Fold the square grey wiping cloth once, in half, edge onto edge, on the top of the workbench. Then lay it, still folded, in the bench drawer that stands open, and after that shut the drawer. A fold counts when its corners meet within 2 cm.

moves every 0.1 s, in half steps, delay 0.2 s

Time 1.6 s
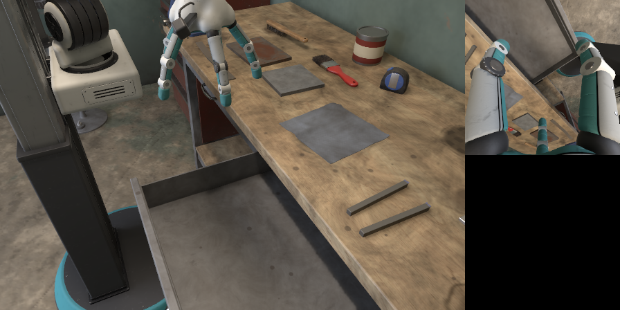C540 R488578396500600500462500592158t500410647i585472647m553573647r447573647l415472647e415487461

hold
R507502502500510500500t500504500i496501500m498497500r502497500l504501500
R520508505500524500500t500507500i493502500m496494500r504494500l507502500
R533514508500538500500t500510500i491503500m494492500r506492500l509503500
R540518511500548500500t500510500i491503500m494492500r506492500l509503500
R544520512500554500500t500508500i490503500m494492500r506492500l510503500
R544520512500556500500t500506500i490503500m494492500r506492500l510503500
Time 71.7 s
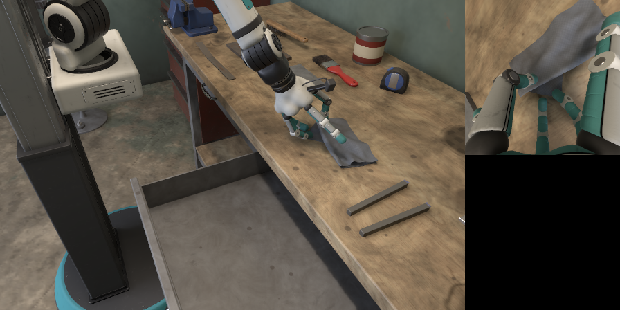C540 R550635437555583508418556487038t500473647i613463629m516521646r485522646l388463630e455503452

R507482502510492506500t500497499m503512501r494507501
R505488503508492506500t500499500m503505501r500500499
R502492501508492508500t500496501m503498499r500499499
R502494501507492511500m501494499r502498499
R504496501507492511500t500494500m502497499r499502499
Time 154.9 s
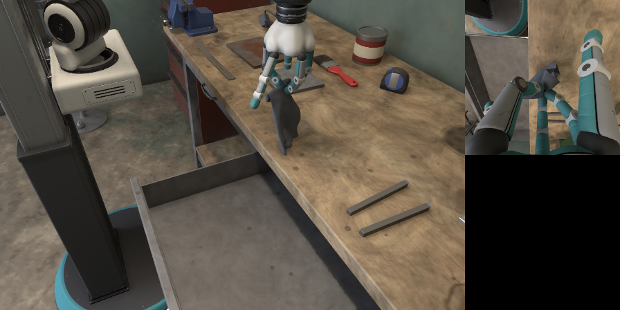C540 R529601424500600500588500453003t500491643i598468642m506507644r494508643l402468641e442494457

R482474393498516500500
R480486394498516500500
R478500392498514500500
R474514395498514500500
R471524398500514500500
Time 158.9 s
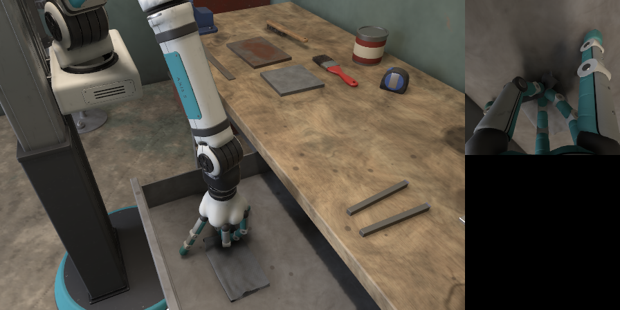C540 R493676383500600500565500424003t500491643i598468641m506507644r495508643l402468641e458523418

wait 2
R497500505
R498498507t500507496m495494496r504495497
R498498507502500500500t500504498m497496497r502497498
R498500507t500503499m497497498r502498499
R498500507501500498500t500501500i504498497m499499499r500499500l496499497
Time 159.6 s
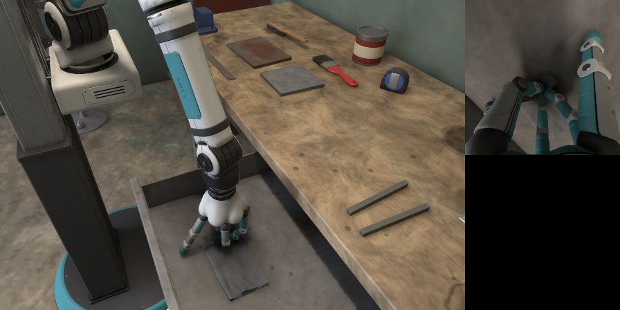C540 R492676384500600500565499424003t500491643i598468641m506507644r494508643l402468641e458523418

R498498509t500496502i507497494m502503502r498503502l489497492
R498498507501500498500t500490503i513496489m506508503r494508503l490497492
R498500507501500496500t500493502m503506502r496506502
R498500507t500493502i511497491m505508502r495508502
R498500507i507498494r496506502
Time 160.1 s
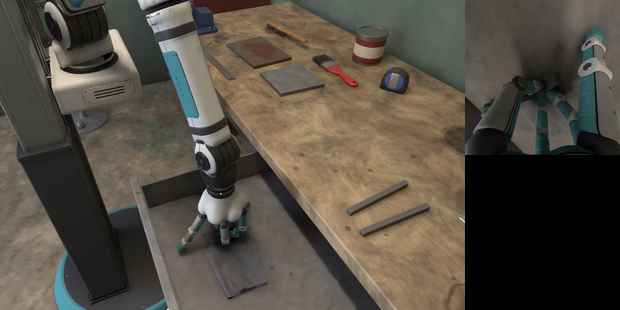C540 R492676386502600501565499424013t500485645i603466638m508511645r492511645l396466637e458522418

R498500507501500498500t500491502i506498495m506508501r494508502l496498496
R498502507t500493501m505505501r495506502l497499497
R498502507t500490501i502499498m506507501r494508502l496498496
R500502508500500498500r494507502
R500502508t500490501m506507500r492509501
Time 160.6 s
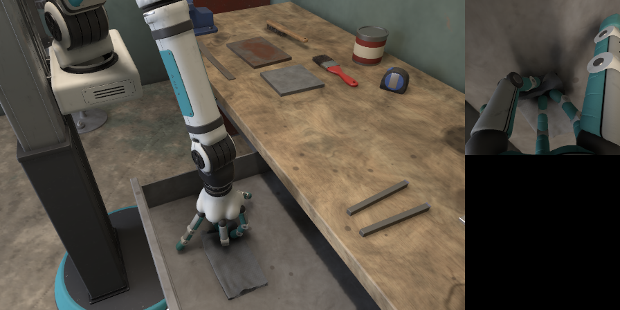C540 R492675387504600502565499424028t500479646i612464630m513519646r488517646l396466637e457522418

R498502507t500492501r493508501
R498502507t500490501m506507500r492510501l495499496
R498502507t500490501m505506500r493509501
R498502509t500488501r491511501
R498502509t500488501m501501500r492510501l496499497
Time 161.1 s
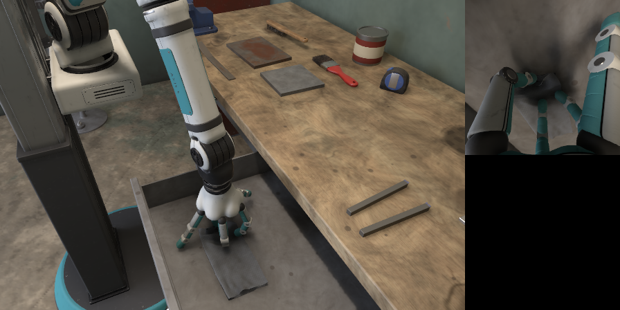C540 R492675389505600502565498424050t500468646i613463629m520528647r481526646l395466636e457521419

R498502509t500490500m500501500r492511501l496499497
R498498507t500494500l496499497
R499478504t500497500r496505501l496499496
R499454504500498500500t500504500r499502501
R497438515494492499500t500507500r504495500
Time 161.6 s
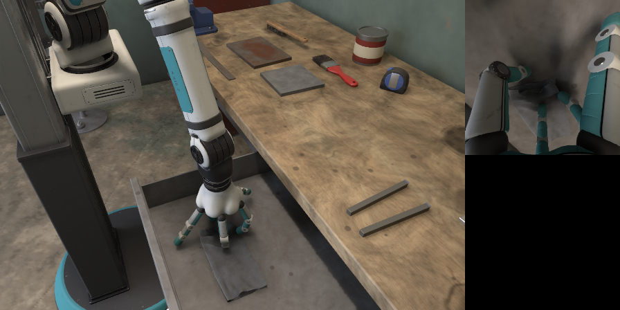C540 R492675391505600502565498424071t500454646i613463629m522531646r472538646l390465632e457519420

R496434526486486501500r506493500
R496442528484484502500t500504500r505493500
R498454525486486501500
R497474515492492502500
hold
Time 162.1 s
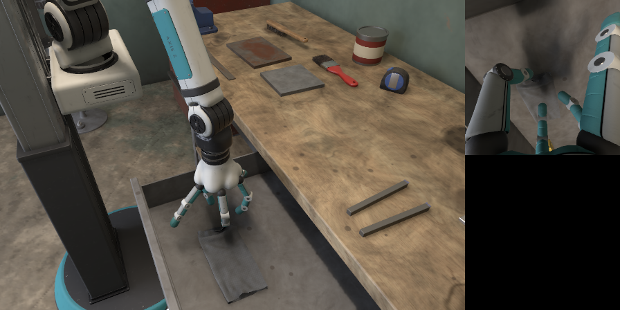C540 R491661394505600494571492430062t500461646i613463629m522531647r476533647l387464629e452509430

hold
hold
R496466499502490501500t500501500m499499500r502498500
R488432495507478504500t500505500m497496500r504495500
R478416487510470506500t500508500m495493500r505493500
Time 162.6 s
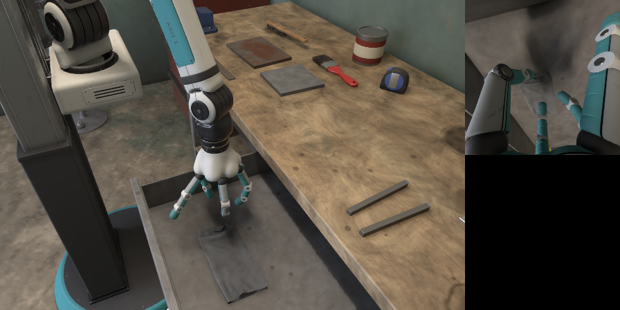C540 R491657396504600491574491434060t500462646i613463629m522531647r478531647l387464629e449505434

R472420478510466506500t500510500m494491500r506491500
R463430466508464500500t500511500m494490500r507491500
R454446454507464494500t500511500m493490500r507490499
R440466438504464491500t500511500m493490500r507490499
R431482426501466487500t500511500m493490500r507491500
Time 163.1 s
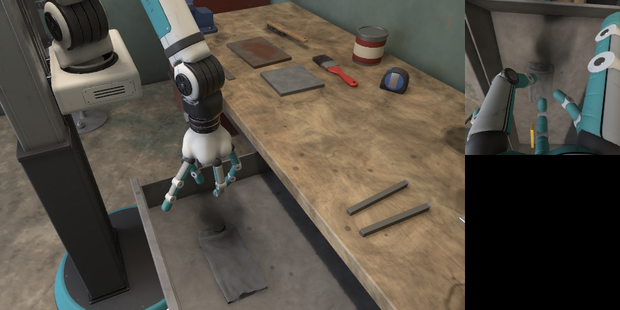C540 R484637390503600499591497458035t500475647i613463629m515521647r485520647l387464629e435497438

R425492421501468485500t500505500m496495500r503496500
R425498419501466485500t500503500m498498499
R425500419499466486500t500504498i499500500m497496498r503496498l501500501
R425500419499468486500t500501500i500500499m499498500r501498500l500499500
R425500421499468486500t500502499i500500499m498498499r501498499l500500501
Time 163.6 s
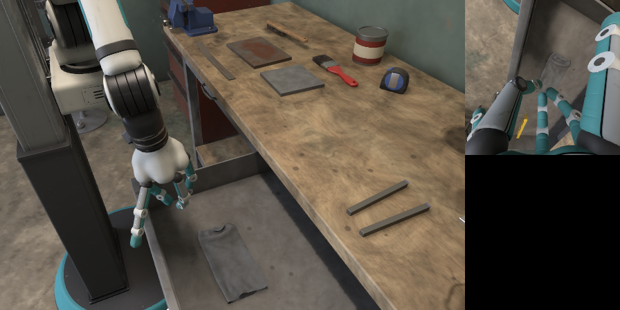C540 R465634370516599504598485488012t500486647i613463629m508511647r492512647l387464629e425498429

R427504421500466484500t500506497i500501500m496495497r503495497l504501504
R436522431500468482500t500500501i504499496m499500500r501500500l500501500
R447546443500470482500i504499496m500501501r500501501l499500499
R469574466499474480500t500497502i504498497
R488596486501480477500i504498496l497498497
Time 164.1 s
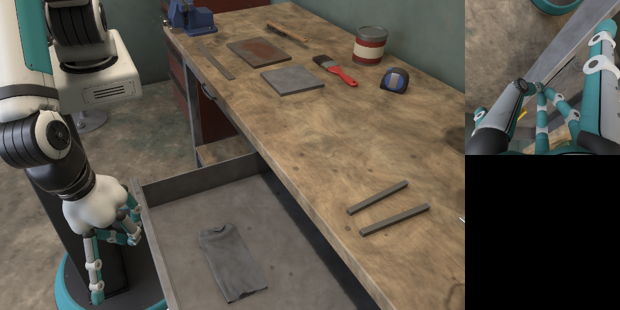C540 R448636351528595511594471514003t500491645i608465634m506507645r493508645l390464632e417505416

R502606500501484477500m500501500
R507596504499486480500l498499498
R506558507499492486500
R503518505i501500499
hold
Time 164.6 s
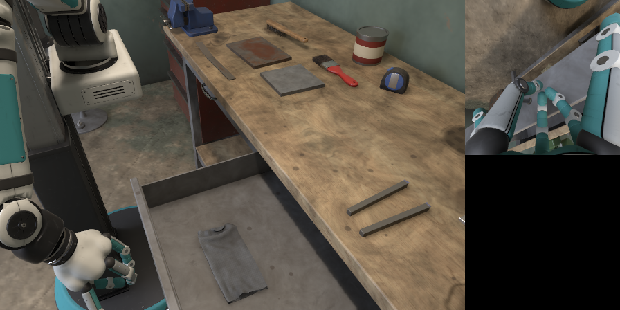C540 R445660346544588519582452531008t500488647i612463630m507509647r492509647l387463629e413524396

hold
hold
hold
R503500503
R503500505
hold
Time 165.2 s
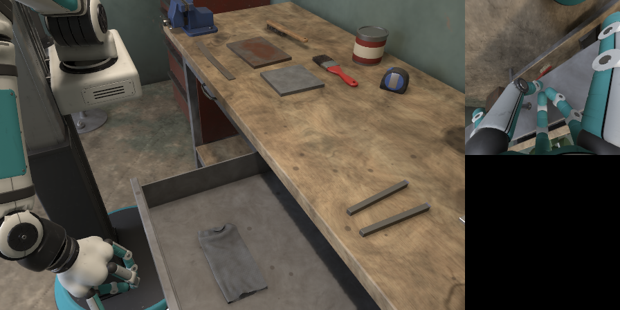C540 R446662346546587519581450532008t500488647i613463629m508510647r492509647l387463629e413526395

R502498501
hold
hold
R521512511502498491500
R544526520506498482500
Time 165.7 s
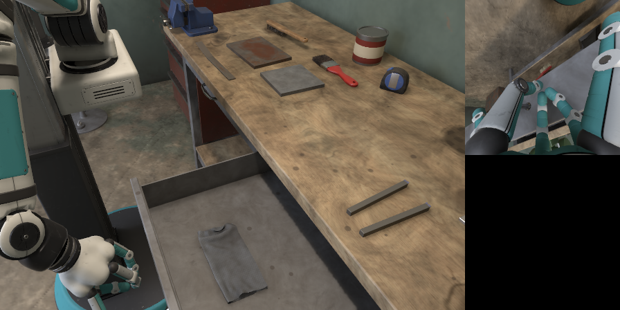C540 R446662347546587519581450532008t500488647i613463629m508510647r492509647l387463629e413526395

R558528525507498480500
R560518527507500480500
R562512528509500479500
R572512534509500477500r500504501
R586512539508500475500m500505502r500505502
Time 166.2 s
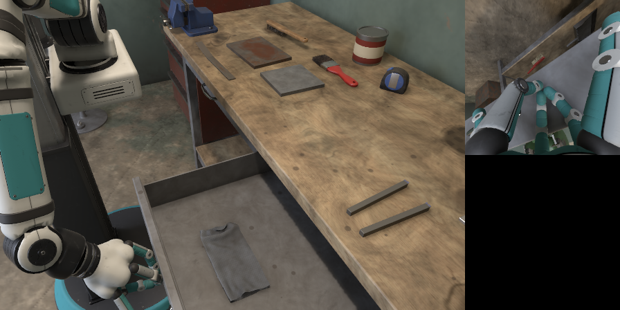C540 R458667351559577524571436529004t500488647i613463629m507506645r493506645l387463629e415532391

R592510541510500473500m500506502r500506502
R597508544512500472500m500507503r500507503
R597506544512500472500m500508503r500507503
R597506542511500470500r500507503
R597506542511500470500m500507503r500507503
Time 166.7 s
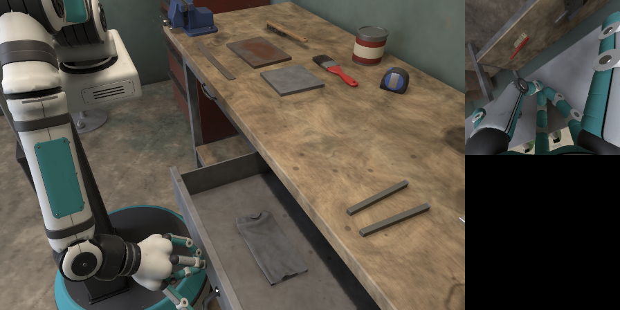C540 R481669361575559531554419522005t500488647i613463629m507507645r493507645l387463629e423541388

R597504542511500470500m500508503r500508503
R597504542511500470500
R595504543510500475500m501508503r500508503
R592502541508500482500
R592498541
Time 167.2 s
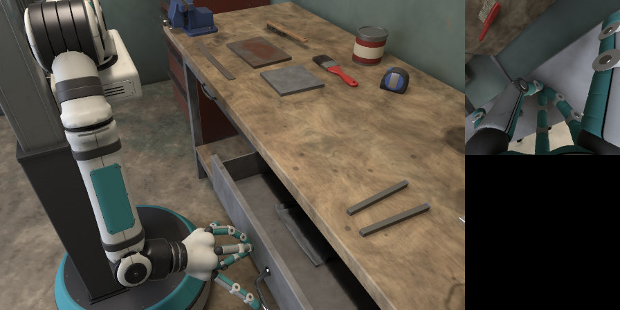C540 R509671373587532537530405512008t500488647i613463629m507510646r493509646l387463629e439557388

R590496540501502496500
R586496539
R581498536
R564498528m501504502
R546496520
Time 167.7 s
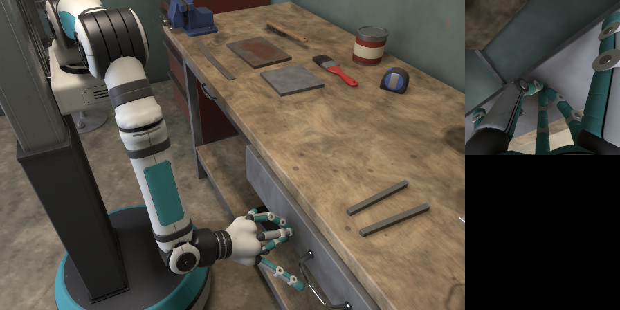C540 R531671382589527537525404510010t500488647i613463629m507512647r493511647l387463629e453560394

R533496517m500500501r500502501
R530498515m500500501
R532498515m500500501r499501501
R530498513
R516498508m500498499r500499499
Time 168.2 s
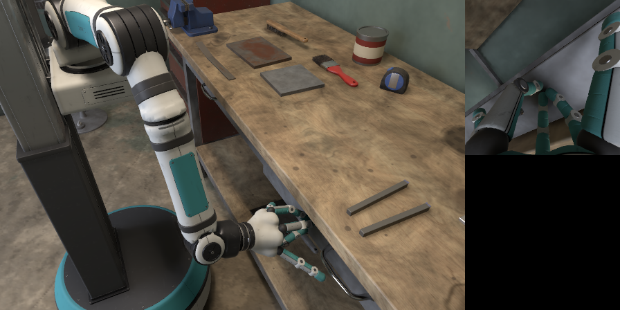C540 R540671386589527537525404510011t500488647i613463629m507512648r493512648l387463629e458561397

R505498505r500498499
Rm500499499
Rr500499500
R498498500t500498500m501502500r499501500
R475492492t500495500m503506500r497505500
R450484481t500492500m505508500r495508500
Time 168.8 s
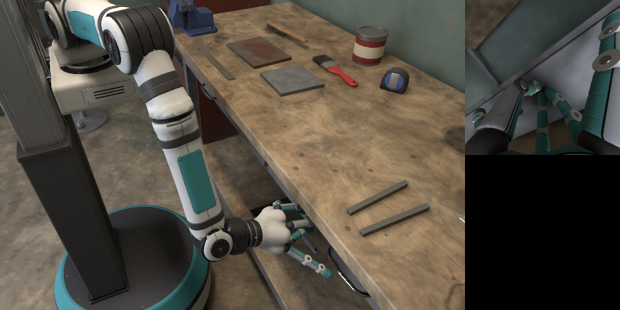C540 R543670387589527537525404510008t500488647i613463629m507509646r493509646l387463629e460561399

R432476473t500490500m506509500r494509500
R425474469t500489500m507509500r493509500
R421474470t500489500m507509500r493509500
R423474471t500490500m506508501r494508501
R437478476
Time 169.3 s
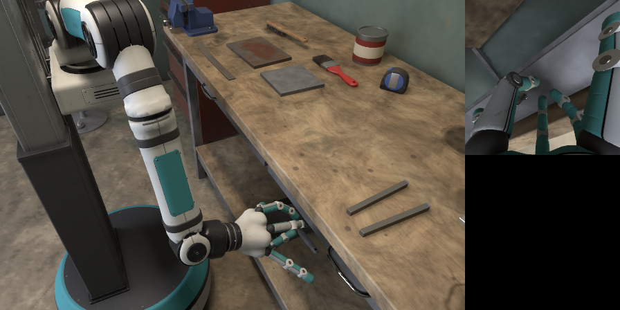C540 R530666382589527536525404510030t500477647i613463629m513519646r487519646l387463629e452556394

R455484482500498500500
R475492492
hold
R500498502
hold
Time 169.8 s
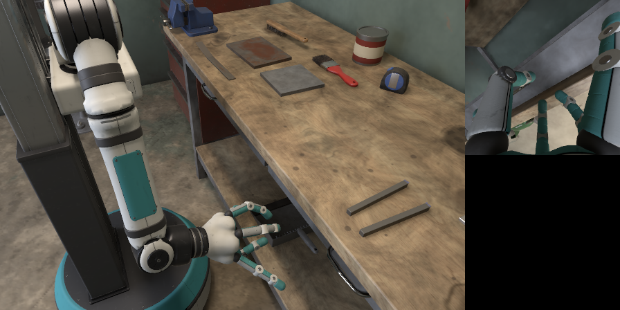C540 R515662376589527537525404510049t500467647i613463629m519526647r481526647l387463629e443552391

hold
hold
hold
hold
hold
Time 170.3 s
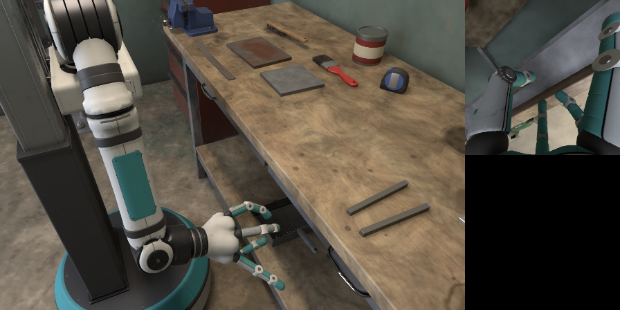C540 R515662376589527537525404510049t500467647i613463629m519526647r481526647l387463629e443552391

hold
hold
hold
hold
hold
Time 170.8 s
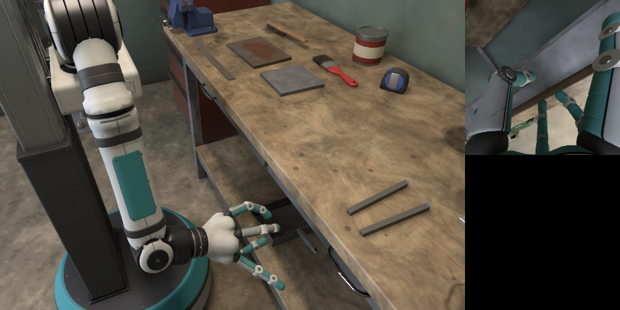C540 R515662376589527537525404510049t500467647i613463629m519526647r481526647l387463629e443552391

done
